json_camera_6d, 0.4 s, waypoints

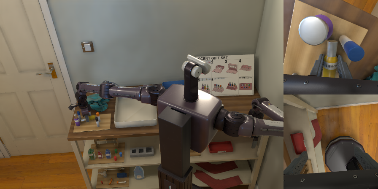R 671 274 1779, 9 77 63, 0 64 -77, 110. L -395 175 2086, 8 77 63, -31 -58 75, 30. Base. Camera 1440, -9 -77 -63
{"right": {"position": [0.671, 0.274, 1.779], "rotation": [0.996, -0.068, -0.054, 0.001, 0.636, -0.772], "gripper": 0.110}, "left": {"position": [-0.395, 0.175, 2.086], "rotation": [-0.948, 0.258, -0.187, -0.307, -0.584, 0.752], "gripper": 0.030}, "base": [0.000, 0.000, 0.000]}

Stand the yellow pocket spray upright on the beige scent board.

{"right": {"position": [0.671, 0.274, 1.779], "rotation": [0.996, -0.067, -0.054, 0.001, 0.636, -0.772], "gripper": 0.110}, "left": {"position": [-0.394, 0.171, 2.079], "rotation": [-0.948, 0.257, -0.187, -0.307, -0.584, 0.752], "gripper": 0.020}, "base": [0.000, 0.000, 0.000]}
